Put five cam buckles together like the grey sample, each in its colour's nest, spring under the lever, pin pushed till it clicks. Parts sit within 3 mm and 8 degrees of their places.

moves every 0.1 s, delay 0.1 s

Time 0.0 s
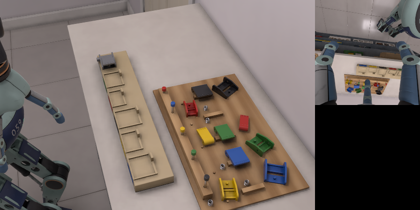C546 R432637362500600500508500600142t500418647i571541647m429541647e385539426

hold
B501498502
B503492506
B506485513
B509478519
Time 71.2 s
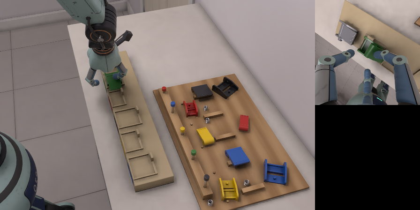C546 R461680453491594533527534410056t500456647i526511645m469518646e432549398

Ri502504501
R499498500i503503501
R497497501
R497497502
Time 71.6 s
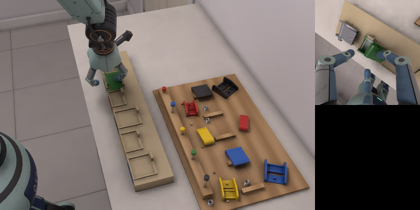C546 R461680453491594533527534410061t500456647i530518647m469518646e432549398

R497498503
R498498503
R498499502
hold
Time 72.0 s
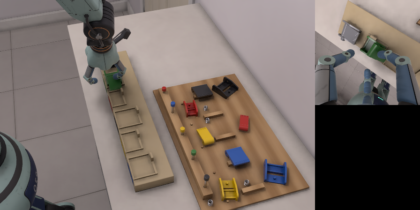C546 R460679454491594533527534410061t500456647i531518647m469518646e431548398

R500500501
hold
hold
R498499502
R496498504
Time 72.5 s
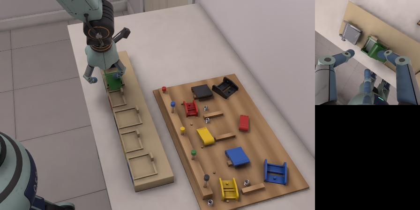C546 R460679454491594533527534410061t500456647i531518647m469518646e431548398

R496499504
R497501503
R498502502
R498502502
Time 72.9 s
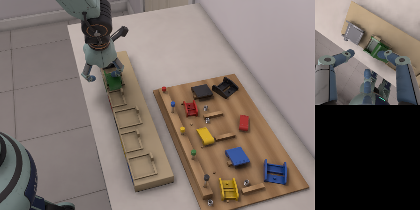C546 R458679456491594533527534410061t500456647i531518647m469518646e430548399

R499502503i500500499
R499501503
R499501502
R499501502
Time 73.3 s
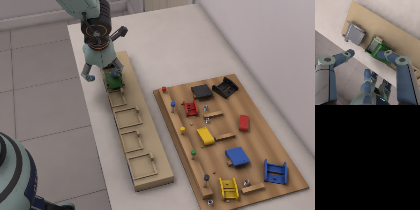C546 R458679457491594533527534410061t500456647i531518646m469518646e431549400

R499501503i500500501
R500500503
R500500503
R499500503
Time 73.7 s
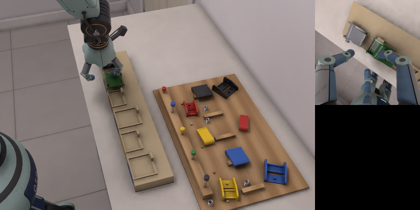C546 R458680458491594533527534410061t500456647i531518647m469518646e431549400

hold
hold
hold
R500499500
R501498498i501500499
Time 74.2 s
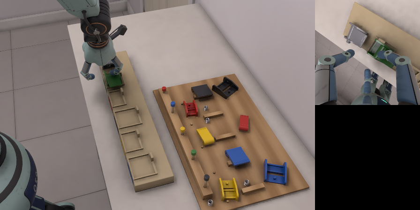C546 R457680458491594533527534410061t500456647i531518647m469518646e431549400

R500496494
R500496488i500500499
R500497481i500500501
R500500476
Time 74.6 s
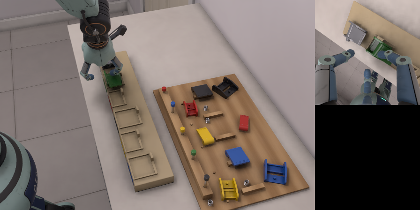C546 R457678455491594533527535410061t500456647i531518646m469518646e429547397

R501503477
R502505480
R503507486
R503508491
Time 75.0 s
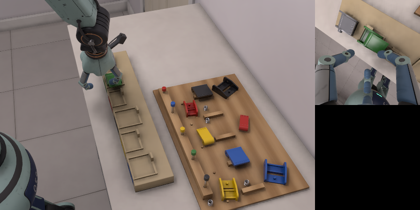C546 R458679445491594534527535410061t500456647i531518647m469518646e430547394

R502509496
R500509498
R500507500
R500504501
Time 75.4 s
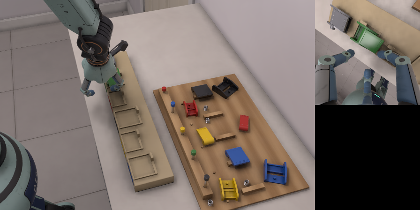C546 R458683444491594533527535410061t500456647i531518647m469518646e432548396

hold
hold
R500500500
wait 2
R500500501
R500500503
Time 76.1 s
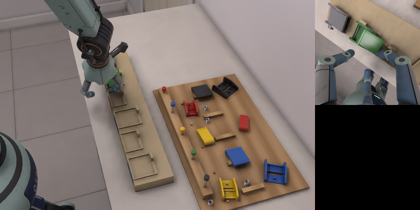C546 R459684444491594533527534410061t500456647i531518647m469518646e433549396

R499500504
R499500504
R499499503
R499498503i500500499
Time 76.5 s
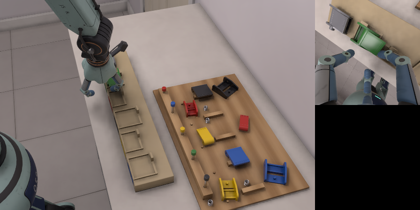C546 R458684445491594533527534410061t500456647i531518647m469518646e432549397

R499498504
R499498504
R499498503
R500498502
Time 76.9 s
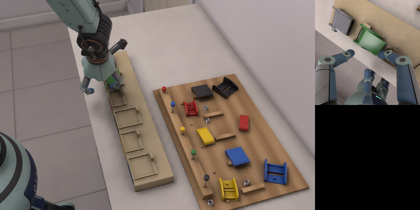C546 R458683447491594533527534410061t500456647i531518646m469518646e432548397

R500498501i500500501
R500499501i499498501
hold
Ri500497500
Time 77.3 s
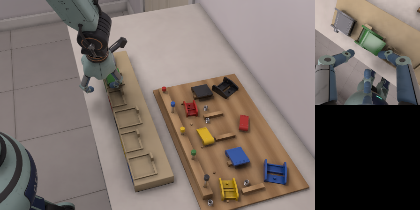C546 R458682447491594533527534410061t500456647i531518647m469518646e432548397

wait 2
R501501499i501498499
R502501498i502498499
R503501498
R504501498i502500500
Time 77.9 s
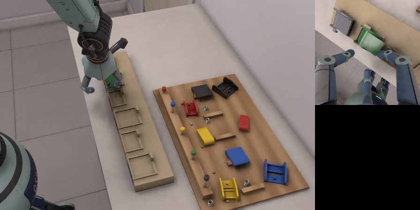C546 R459683447491594533527534410061t500456647i532517646m469518646e432548397

R503501498i500501500
R502501500i499501500
hold
hold
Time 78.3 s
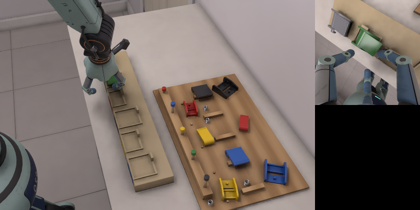C546 R460683447491594533527534410061t500456647i532518646m469518646e433549397

hold
R500499501
R500499502
R501499502
R501499502
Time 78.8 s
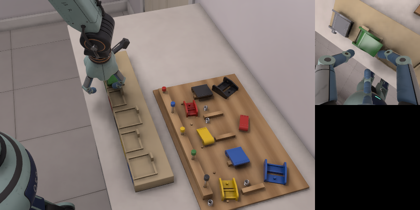C546 R460683447491594533527534410061t500456647i532518646m469518646e433549397

R501499502
R501499502
R500499502i499500501
R500499502
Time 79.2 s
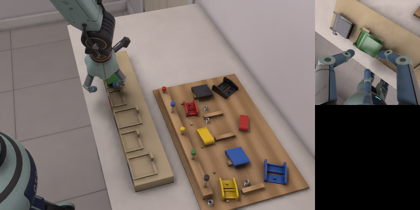C546 R460682448491594533527534410061t500456647i531518646m469518646e432549397

R500499501i499500500
hold
hold
R500498499
R500496499
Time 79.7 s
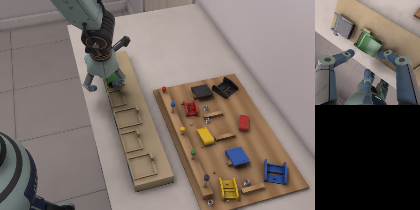C546 R460682448491594533527534410061t500456647i530518647m469518646e432549397

R501493498
R503490498500499500500
R510485498500497499500
R518482499500494499500
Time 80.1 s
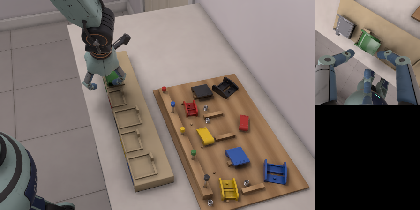C546 R461678447491594533528534411061t500456647i530518646m469518646e430547394

R527482501499491498500
R536484501499489498500
R542488501499487498500
R547493500499485497500
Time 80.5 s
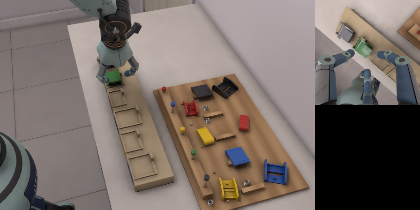C546 R474671448489594531542533415061t500456647i530518646m469518646e434549394

R549498499499484496500
R551501498500484496500
R550502498500485497500
R550503498499485496500
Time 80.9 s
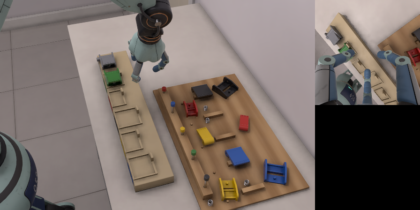C546 R496670447486595527562530428061t500456647i530518646m469518646e447557398

R549503499499485496500
R549503499499484496500
R550504498499484496500
R549504498499485496500
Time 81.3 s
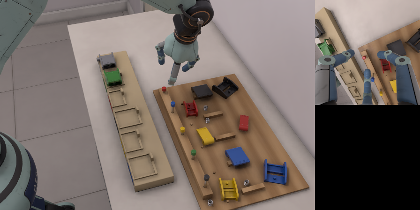C546 R517671446484596522579525445061t500456647i530518646m469518646e460570401

R545506499500486497500
R542509500500487497500
R535514500500489497500
R529518499500491497500
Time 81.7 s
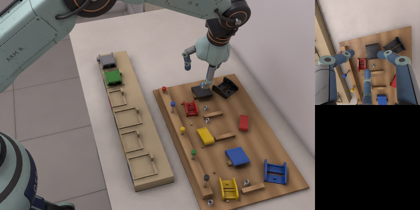C546 R536674446484597518590522462061t500456647i530518646m469518646e472586404

R524520499500492497500
R521519500499493497500
R515515500499495498500
R510510500
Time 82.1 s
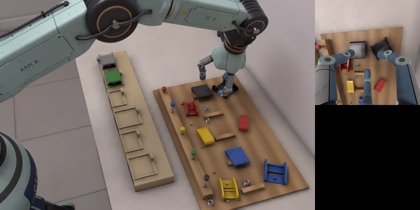C546 R546682445485598515594519473061t500456647i530518646m469518646e478600406

R505504499501499499500
hold
hold
hold
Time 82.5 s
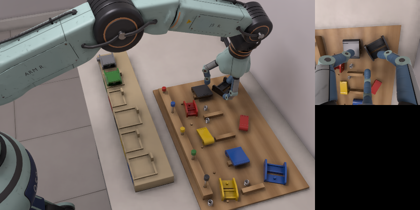C546 R548684445485598516595518475061t500456647i530518646m469518646e479601405

Rt500504500i503502501m501499501
Rt500502501i504502501
Rt500502501
Rt500502501i504502501m502499501
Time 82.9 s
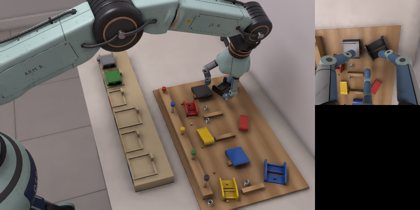C546 R548684445486598516595518475061t500459648i534520647m470517647e479601405

Rt500502501i504502501
Rt500502501
Rt500502501i504502501m502499501
Rt500503500i504502500
Rt500503500i504502500
Rt500504500i504502500m503499500
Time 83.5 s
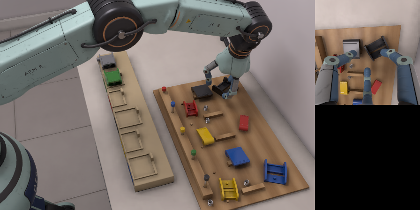C546 R548684445486598516595518475061t500463649i540523649m472516649e479601405

Ri504502500m503499500
Rt500503500i504502500m503498500
Rt500506500i506504500m504497500
R501502501499500500500t500506500i506504500m505497499
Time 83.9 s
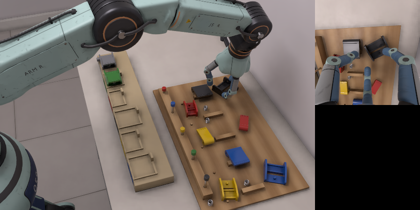C546 R548684445486598516595518475059t500467649i544525649m475514649e479601405

R502505501t500507500i506504500m505497499
R503508501t500507499i506504500m505497499
R503510500500501500500t500507498i506504499m505498499
R502511500t500507498i506504499m505498499
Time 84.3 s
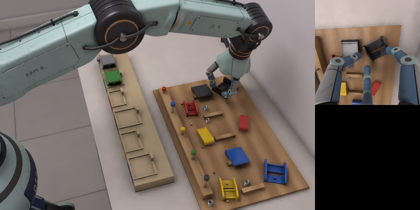C546 R549687446486598515595518474054t500476648i552530649m481511648e480605406

R501510500t500505499i506503499m504498499
R501508501i506503499
R501506501i507503499
R500503500t500501500i506503499
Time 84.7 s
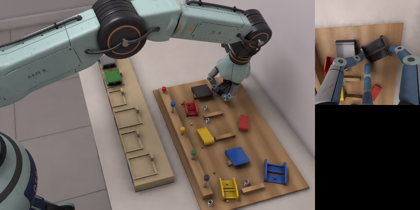C546 R550691446486598515595518474053t500482647i559534648m485509647e480607406

Ri502501499
hold
hold
R500500500499500500500
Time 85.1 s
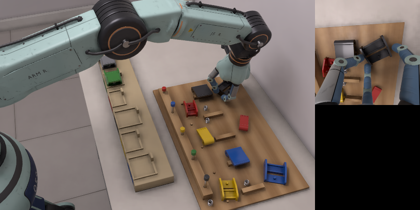C546 R550691446486598515595518474054t500483647i562535647m485509647e480607406

R500501500498499501500
R499501500498499501500
R499502500498500500500
hold
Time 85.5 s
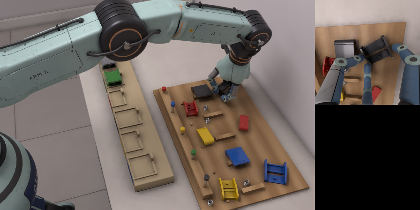C546 R549691446485598512595518474054t500483647i562535646m485509647e480609407

hold
hold
Rt500504500i496498500m502498500
hold
Rt500504500m503498500
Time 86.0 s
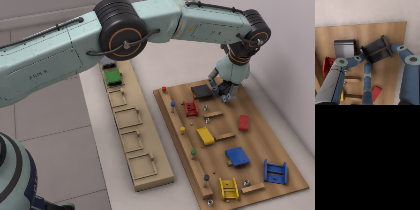C546 R549691446485598512595518474049t500486647i559534646m486508647e480609407

Rt500503500i496498500m503499500
Rm503499500
Ri497498500
Ri495497501
Rt500501499i494496501m502499499
Rt500502499
